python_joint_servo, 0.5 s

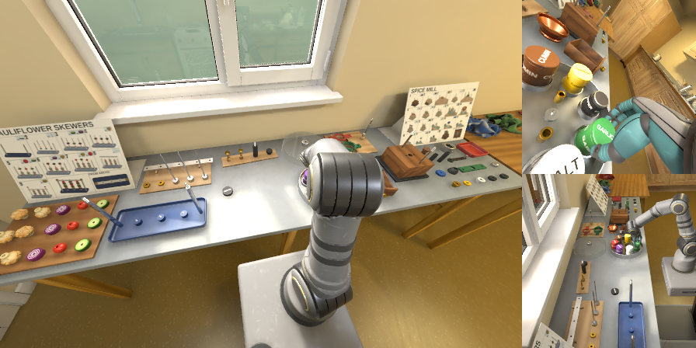R joints -11 12 -30 122 -36 61 122, 337 -198 69, 0 0 -100, -49 -87 0, 38, tips 13 13 105, 18 64 105, 3 63 105. Torso joints 447. Base. Camera 15 143 636, 64 -13 -75, -20 -98 0
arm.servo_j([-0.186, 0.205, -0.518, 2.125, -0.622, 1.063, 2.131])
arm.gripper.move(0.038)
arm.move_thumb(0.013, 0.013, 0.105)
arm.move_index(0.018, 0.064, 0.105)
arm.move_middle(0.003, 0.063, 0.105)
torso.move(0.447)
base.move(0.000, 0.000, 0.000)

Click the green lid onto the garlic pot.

arm.servo_j([-0.187, 0.208, -0.518, 2.126, -0.623, 1.060, 2.135])
arm.gripper.move(0.023)
arm.move_thumb(0.013, 0.027, 0.102)
arm.move_index(0.017, 0.055, 0.104)
arm.move_middle(0.004, 0.057, 0.104)
